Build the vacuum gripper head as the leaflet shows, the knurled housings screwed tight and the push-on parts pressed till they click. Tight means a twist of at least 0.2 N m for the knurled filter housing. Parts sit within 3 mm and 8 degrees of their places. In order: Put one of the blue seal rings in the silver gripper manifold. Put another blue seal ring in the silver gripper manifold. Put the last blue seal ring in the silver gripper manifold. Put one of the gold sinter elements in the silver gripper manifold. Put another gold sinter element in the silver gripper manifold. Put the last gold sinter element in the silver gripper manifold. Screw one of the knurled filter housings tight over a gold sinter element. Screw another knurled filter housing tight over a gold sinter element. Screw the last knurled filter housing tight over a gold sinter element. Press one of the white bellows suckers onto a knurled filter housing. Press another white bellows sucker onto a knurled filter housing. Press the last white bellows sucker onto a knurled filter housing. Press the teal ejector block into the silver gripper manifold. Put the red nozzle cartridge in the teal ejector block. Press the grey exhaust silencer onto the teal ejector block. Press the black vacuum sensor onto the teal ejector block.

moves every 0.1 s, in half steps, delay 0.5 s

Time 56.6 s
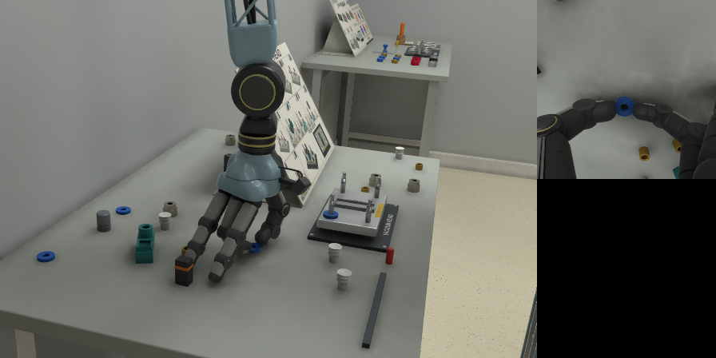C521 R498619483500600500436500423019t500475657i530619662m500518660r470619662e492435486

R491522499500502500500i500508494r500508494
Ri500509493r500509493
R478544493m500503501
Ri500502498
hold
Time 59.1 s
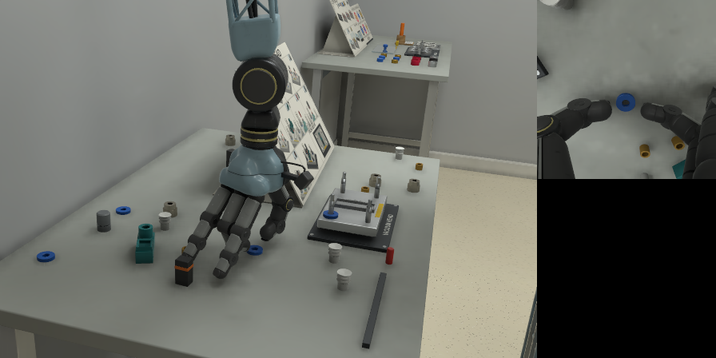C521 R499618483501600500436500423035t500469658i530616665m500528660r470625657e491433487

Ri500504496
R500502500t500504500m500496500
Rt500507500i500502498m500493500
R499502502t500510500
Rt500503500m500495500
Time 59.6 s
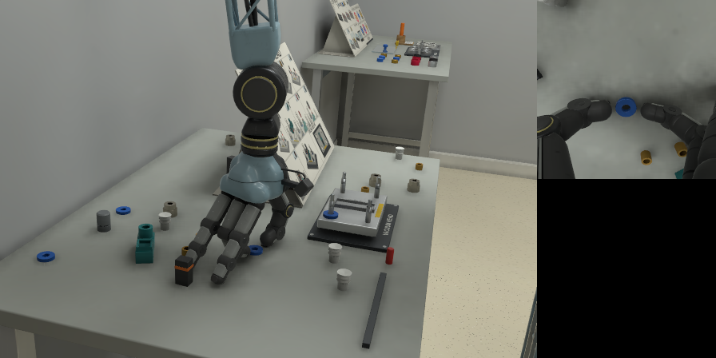C521 R499621483501600500436500423035t500469658i530622660m500528660r470625657e491436487

Rt500502500m500495500
Rt500499499m500495498r500499501
Ri500501499r500497502
Rt500502499m500495498r500497503
R500500500t500503499i500499500r500497502
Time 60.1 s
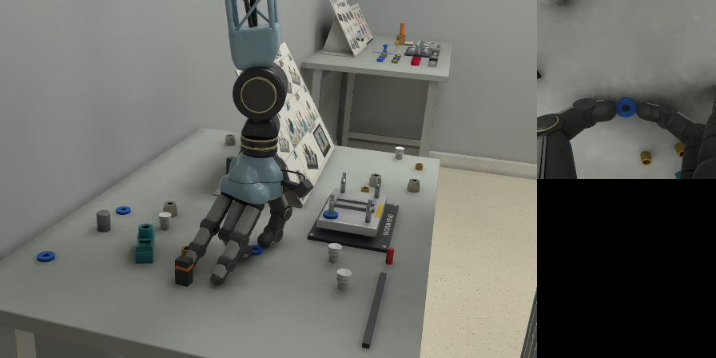C521 R499621483501600500436500423022t500477658i530621660m500522660r470625657e491436487

R500498500r500495504
R500490500t500504498i500501499m500495498
R500478500t500505498i500502498r500496503
R502462501i500502498m500494498r500496503
R503446502t500506498i500502498m500493497r500496503
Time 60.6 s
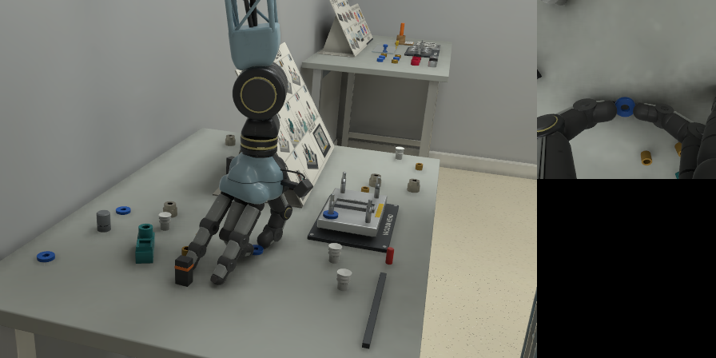C521 R499621483501600500436500423019t500476657i530620661m500519659r470622659e491436488

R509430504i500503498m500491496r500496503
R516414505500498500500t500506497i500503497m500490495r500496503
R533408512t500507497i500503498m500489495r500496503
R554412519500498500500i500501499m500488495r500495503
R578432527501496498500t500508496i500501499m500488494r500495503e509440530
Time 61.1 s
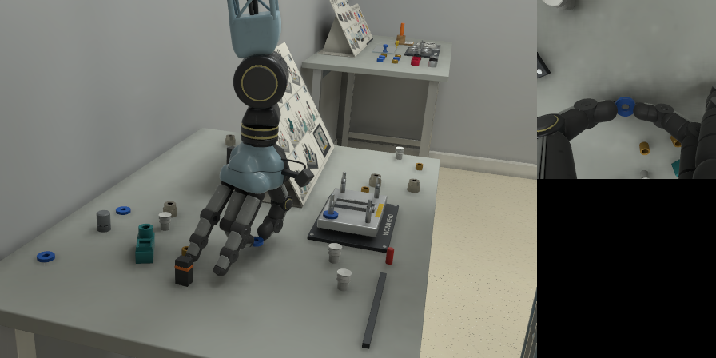C521 R499615483500600500436500423019t500477658i530614666m500519660r470616664e491432488

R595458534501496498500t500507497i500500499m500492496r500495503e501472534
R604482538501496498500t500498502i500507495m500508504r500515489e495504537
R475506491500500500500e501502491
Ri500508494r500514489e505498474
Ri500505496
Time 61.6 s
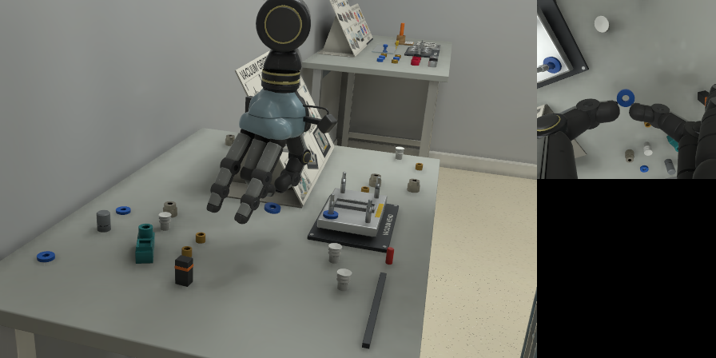C521 R507593486499600499437499422006t500481656i530613667m500511657r470609669e494411490

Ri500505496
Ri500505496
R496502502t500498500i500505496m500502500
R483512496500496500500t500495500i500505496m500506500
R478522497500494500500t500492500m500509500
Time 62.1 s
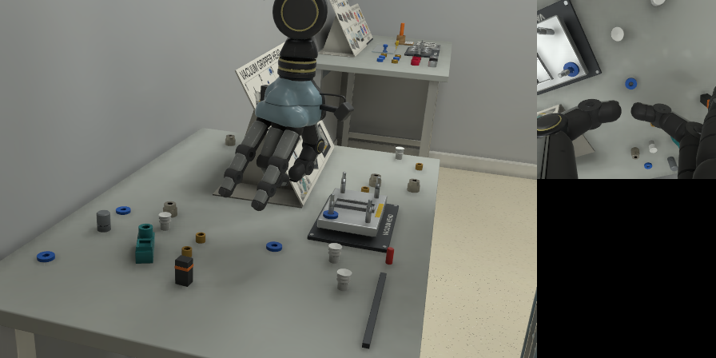C521 R512591488500600500438500422012t500481657i530617664m500516660r470623658e495408493

R481538500500494500500t500491501m500509500
R486552500500496500500i500502498
R493556500
R497550501t500498500
R499542502i500503497
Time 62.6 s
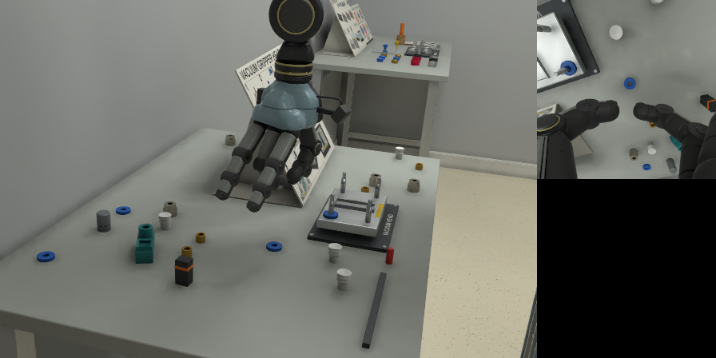C521 R510592488500600500439500421017t500479657i530623659m500519660r470624657e494408493

R500530500
R500516500
hold
hold
R500512500
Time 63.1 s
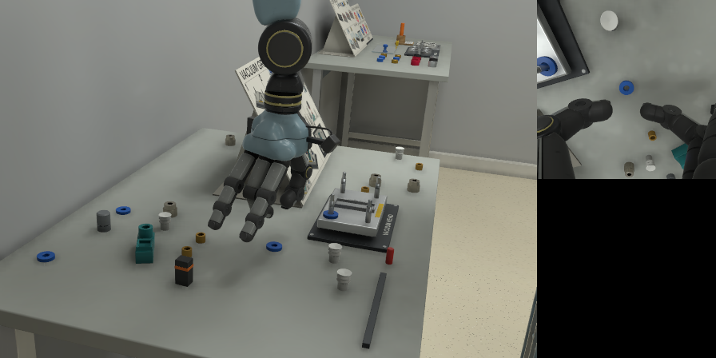C521 R507605488500600500441500419034t500470658i530622659m500527660r470624657e492420491

R500526500500498500500
R501538498
R500540500
R500540500
R500534500
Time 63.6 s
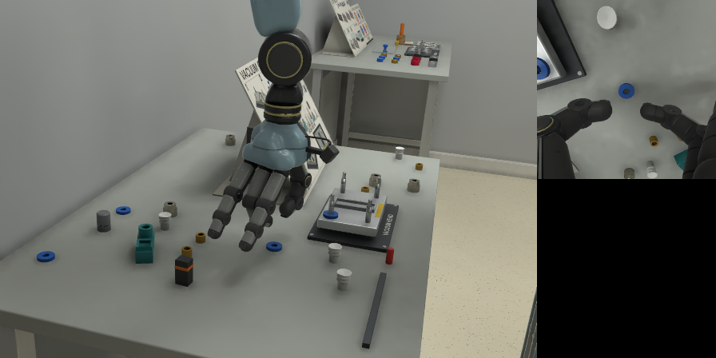C521 R507608488500600500441500419034t500470658i530622659m500528660r470624657e491424492

R502526501
R502516501
R502508501
hold
hold
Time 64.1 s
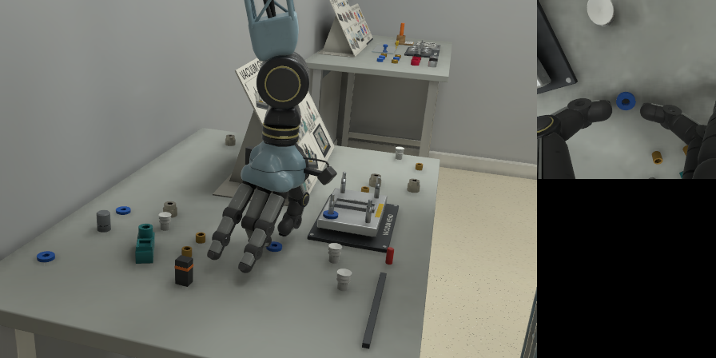C521 R507618487500600500442500419034t500470658i530622659m500528660r470624657e491433491

R498502499t500502500i500502498m500499500
Rt500506500m500495500
R498502499t500509500m500492500
Rt500502499m500497499
Rt500507497i500500499m500488495r500495504
Rt500506497i500497502m500489494r500493506
Rt500504499i500497503m500493498r500493506
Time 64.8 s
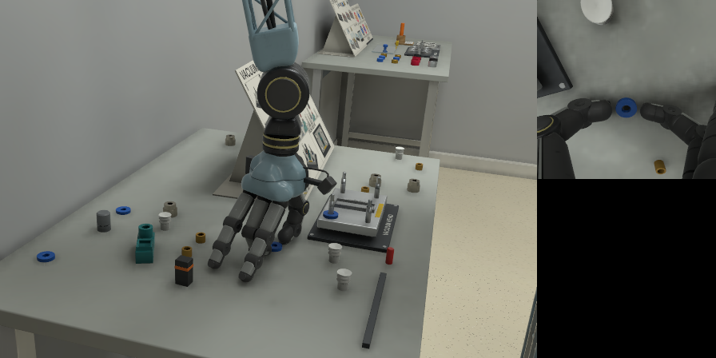C521 R507621487500600500442500419034t500470658i530622659m500527660r470624657e491438491

Rt500503499m500496499r500494505
R501500503r500493505
R501498503t500504499m500495499
R501494503t500503500m500497500r500496503
R501488503t500503499i500500499m500496499r500498501
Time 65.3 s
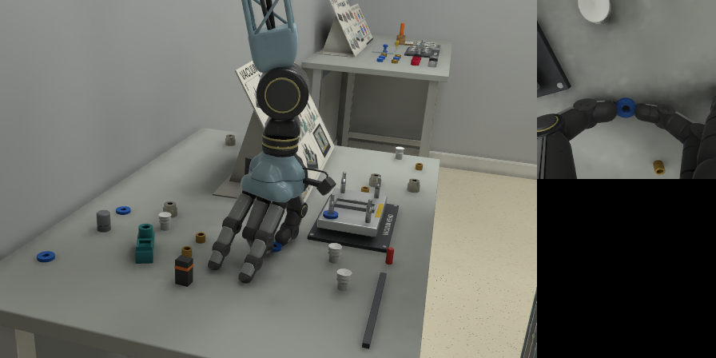C521 R507621487500600500442500419020t500476657i530619661m500520658r470621660e491438491

R502482501t500504499m500494498r500499501
R502478501t500505498i500498501m500493497
R500478500i500496503m500492497r500499501
R498482499t500506497
R500490500i500496503m500491496r500498501
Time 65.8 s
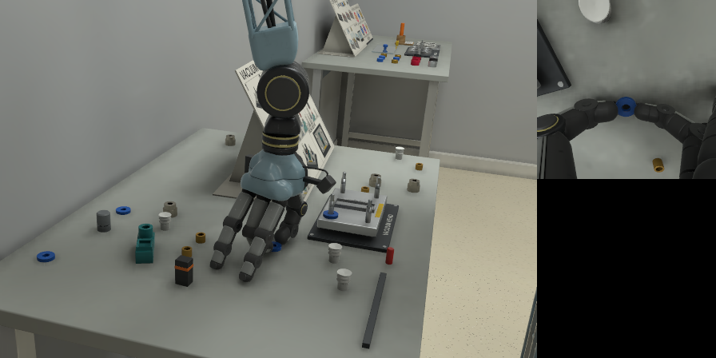C521 R507621487499600499442499418019t500477657i530618663m500520659r470615664e491437492

Rt500507497i500497502m500490495r500497502
R502498501i500497502m500489495r500497502
Rt500508496i500497502m500488494r500497502
Ri500496502m500487494r500497502
Rt500509496i500496503m500486494r500497502
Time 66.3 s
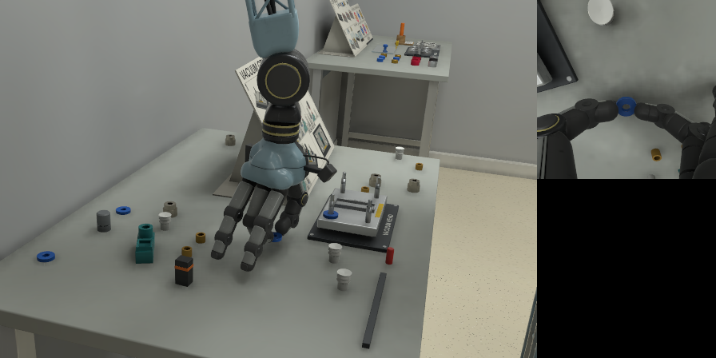C521 R507616487500600500442500419019t500478658i530614665m500520660r470614666e491432491

R500492500i500496503m500485493r500496502
R500480500t500510495i500496502m500485492r500496502
R502464501i500496502m500484491r500496502
R503448502t500511494i500495502r500496503
R511434505i500495503m500483491r500494503
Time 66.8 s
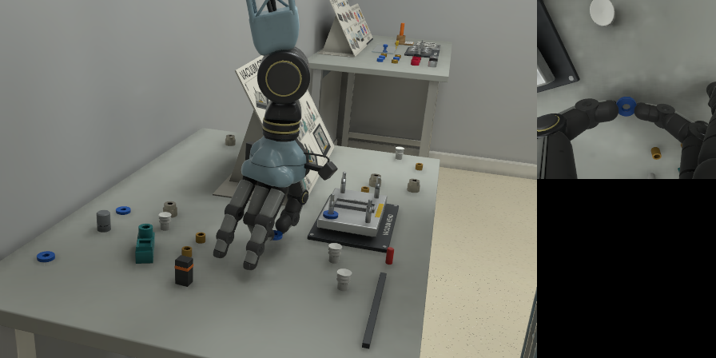C521 R507615487500600500442500419019t500478658i530609669m500520660r470609669e491431491

R522422507i500494503r500493503
R543422514i500495503r500494503e511428519
R569432522i500496502r500496502e508444527
R592456527i500497502m500484491e501474532
R604478528e494506534
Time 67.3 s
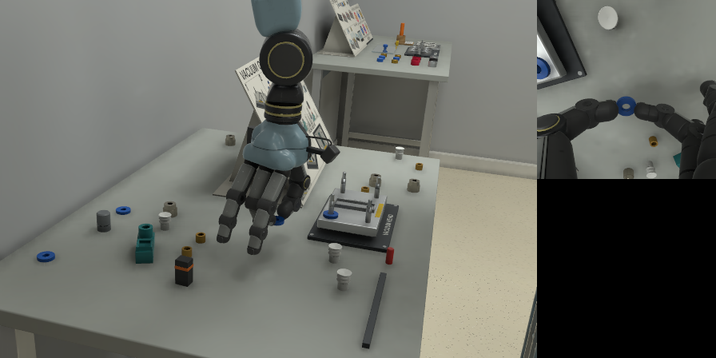C521 R507606488500600500442500419019t500478658i530602672m500520660r470603672e492424491

R607496530
R607506530
R594514528
R577526522
R551534514
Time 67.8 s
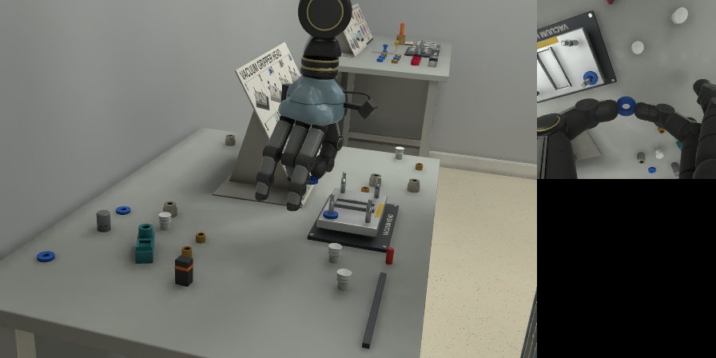C521 R523590492499600500442499419019t500478658i530596676m500520660r470596676e494409496

R524538507t500510495i500499500m500484492
R506530502
R500516500
Rm500485492
hold
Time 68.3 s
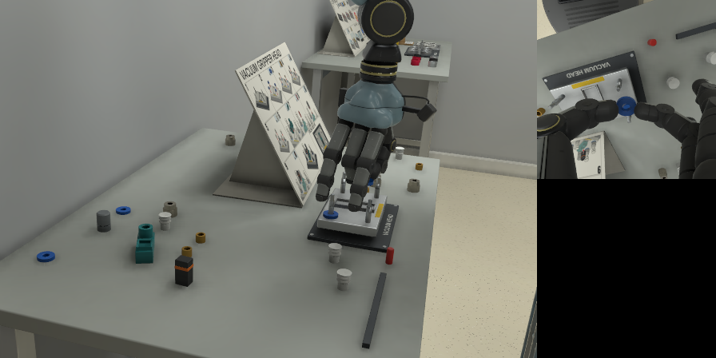C521 R547594499500600500442500419019t500478658i530595676m500520660r470595676e490422504

hold
R499502502
R501506503
R502510504
R501510503
R500510500
R500512500
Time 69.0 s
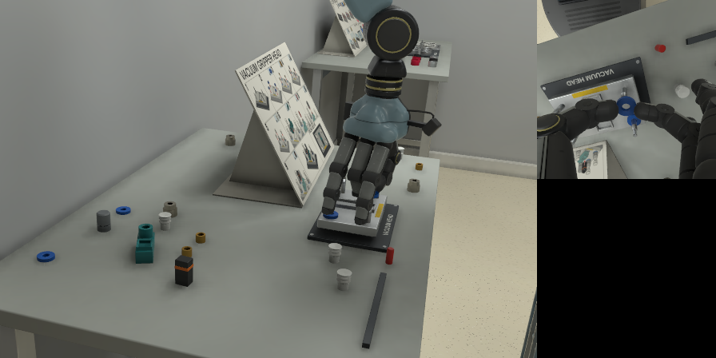C521 R549599500500600500442500419019t500478658i530594676m500520660r470595676e490430504

R500512500
R500512500
R500510500
R500510500
R500510500
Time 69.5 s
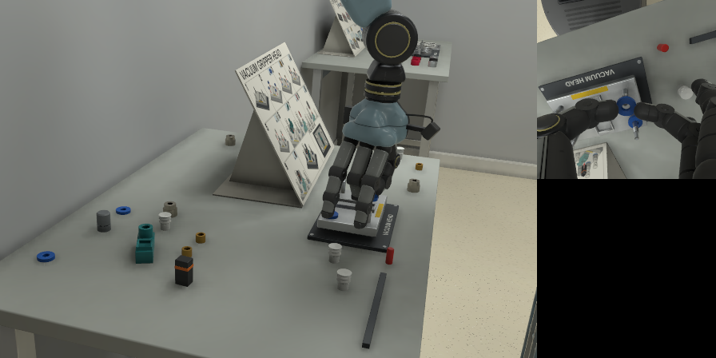C521 R549601500500600500442500419019t500478658i530594676m500520660r470595676e489433505

R500512500
R500512500
R500496500
hold
hold
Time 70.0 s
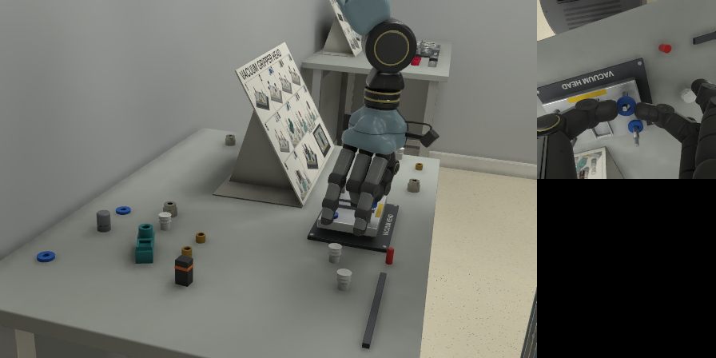C521 R549604500500600500442500419019t500478658i530594676m500520660r470595676e489436505

hold
hold
hold
hold
hold
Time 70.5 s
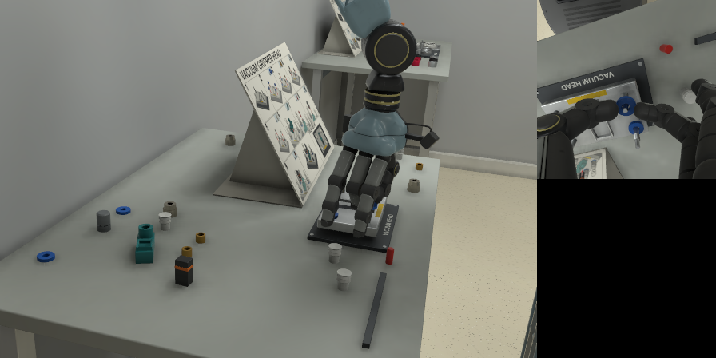C521 R549604500500600500442500419018t500478659i530594676m500520660r470595676e489436505

R500502500
R500506500m500486493
R500510500
R500512500t500509495
R500512500
R500512500
R500512500
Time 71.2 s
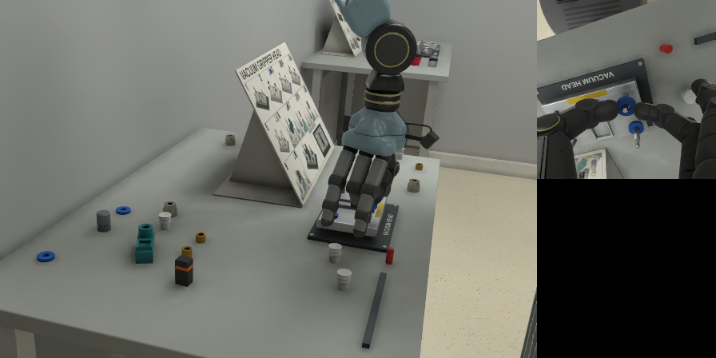C521 R549605500500600500442500419018t500478659i530594676m500520660r470595676e489436505

R500512500
R500512500
R500512500
R500510500
R500510500
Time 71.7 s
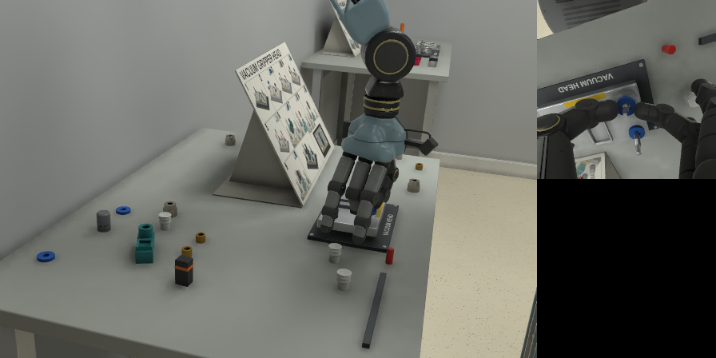C521 R549607500500600500442500419019t500478658i530594676m500520660r470595676e489439505

R500510500
hold
hold
hold
R500498500t500505497m500492496
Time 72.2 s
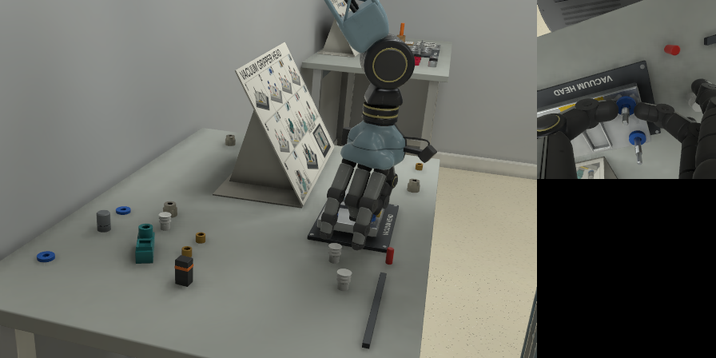C521 R549610500500600500442500419019t500478658i530594676m500520660r470595676e489442505

Rt500501500m500499500
R500498500t500499500m500501500
hold
R502498501t500498500m500502500
R502496501t500498500i500502499m500502500r500502499
R502486501t500495500i500515492m500505500r500514493
R500472500t500493500i500517491m500507500r500520489
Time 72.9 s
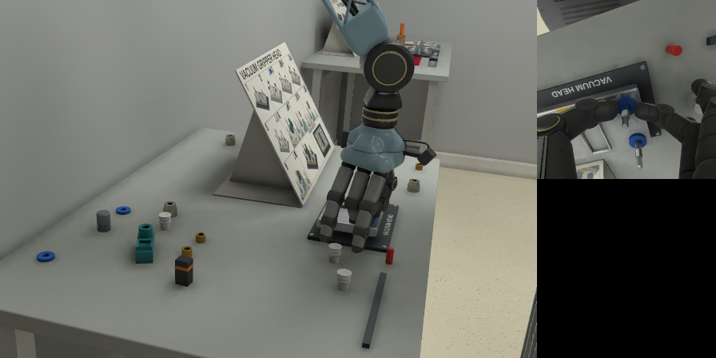C521 R549612500500600500442500419019t500477659i530594676m500519660r470595676e489444505

R500456500i500516490r500519488
R497446498i500516489r500514490
R474442492i500513490r500510492
R447448486500498500500i500509493r500507494
R417464481501496498500i500503497
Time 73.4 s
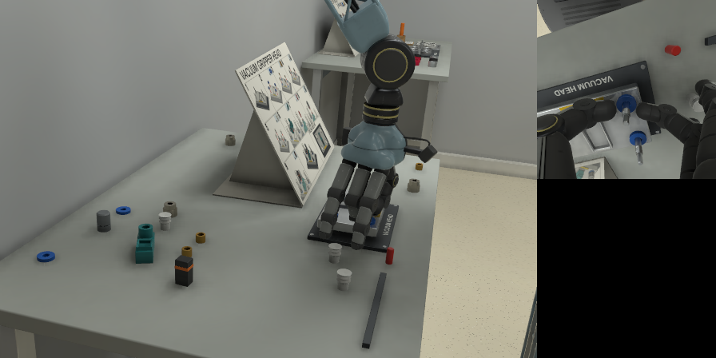C521 R549610500500600500442500419026t500474659i530603672m500523660r470604672e489442505

R400482477501494498500i500504496
R392494474500494500500t500501500r500503497
R391498476500494500500i500504496
R390498478500494500500i500503497
R390498478500494500500
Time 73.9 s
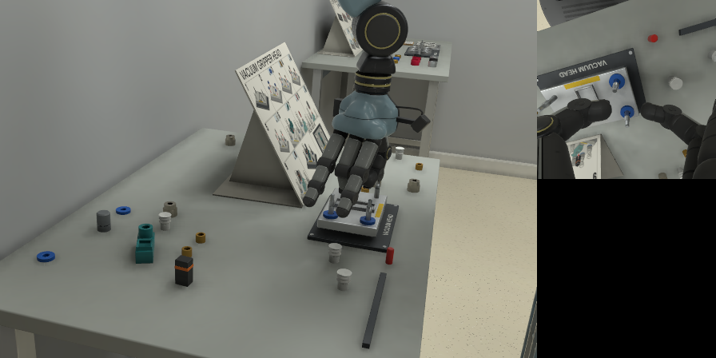C521 R542596498500600500443500418035t500469658i530622660m500528660r470622659e490426503

R391500476500494500500
R391500476500492500500i500503497
R390498478
R391498476499494502500
R389500475499494502500i500503497
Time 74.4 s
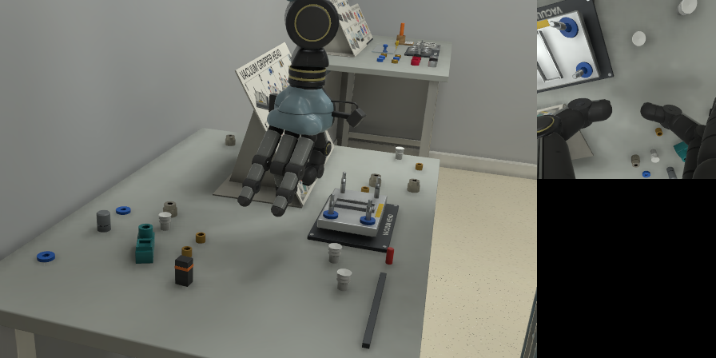C521 R514595492500600500447500415035t500470658i530621660m500528660r470622659e493412494

R389500475500492500500
R389498475502494501500i500503497
R389498475501494503500i500503497e500522478
R391500476499494502500i500503497e498526484
R392500479499494502500
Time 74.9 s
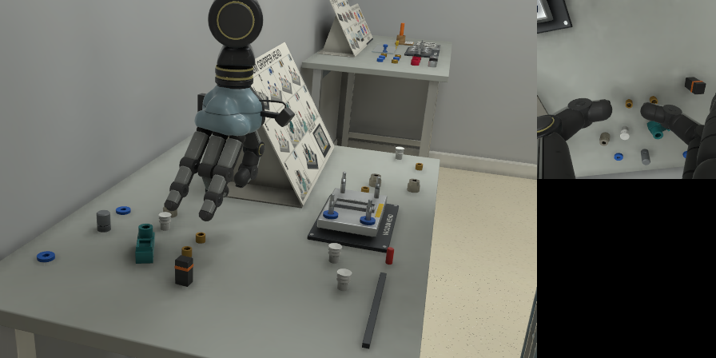C521 R485595486501600500453500412035t500470658i530619662m500528660r470622659e495410489

R390498478499494502500
R391500476499492502500
R392500475499494502500i500506495
R394504476501494503500
R396514477501494503500
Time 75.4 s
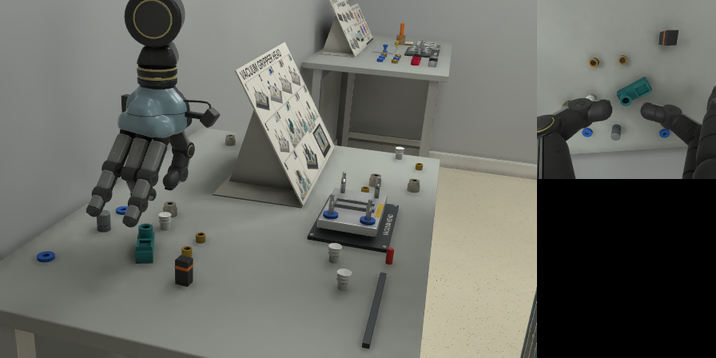C521 R456595479501600500458500409035t500470658i530616664m500528660r470622659e494416484

R404526478499494502500i500505496
R426542485499496502500i500505496
R449552490i500505496
R474552495501498503500i500504496
R491542499
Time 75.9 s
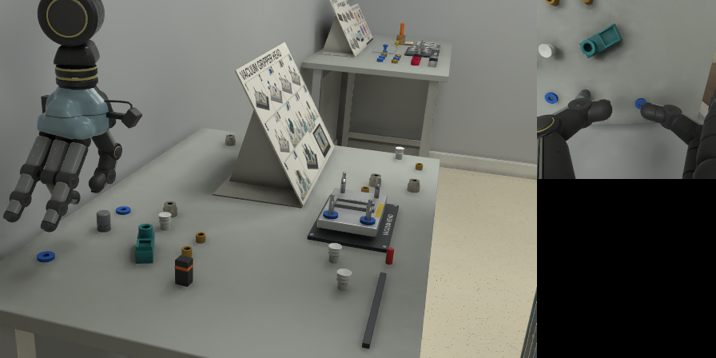C521 R431595474501600500463500407035t500470658i530617663m500528660r470622659e493429482

R500526500i500503497
hold
hold
Ri500504496
R502502501
